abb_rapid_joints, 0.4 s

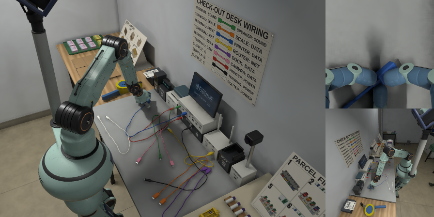R joints -39 55 101 42 -12 28, 488 371 5, 45 22 -87, 78 -58 25, 11, tips 0 -13 132, 12 7 130, -11 7 132. Torso joints 322. Base. Camera -78 -919 1112, 36 68 -63, 88 -47 0
MoveAbsJ [-38.9,55.5,101.3,41.6,-12.4,28.3], vmax, fine, tool0;
g_MoveTo 10.6;
Set_thumb [0.0,-13.0,132.2];
Set_index [12.2,7.0,130.4];
Set_middle [-10.9,7.0,132.4];
Set_torso [321.8];
Set_base [0.0,0.0,0.0];

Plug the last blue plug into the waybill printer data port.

MoveAbsJ [-38.9,55.0,101.4,43.2,-12.1,26.8], vmax, fine, tool0;
g_MoveTo 0.0;
Set_thumb [0.0,-8.9,129.1];
Set_index [8.8,4.7,130.0];
Set_middle [-5.0,2.5,128.1];
